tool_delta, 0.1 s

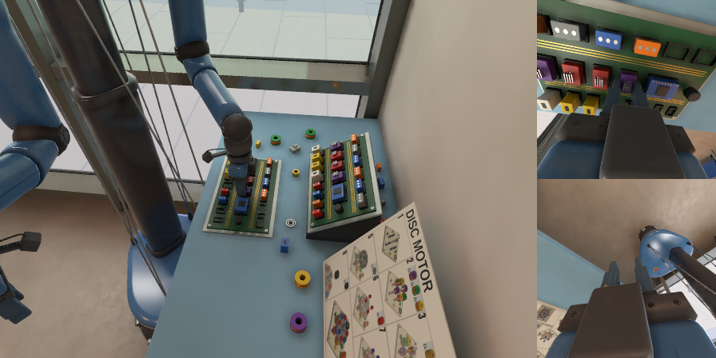R -454 571 242, 0 100 0, -71 0 70, 30. L -83 725 672, 0 100 0, -12 0 -99, 23. Base. Camera 761, 0 72 70, 100 0 0

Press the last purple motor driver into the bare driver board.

R499500500500500500500 L501499501500500500515 B500500500
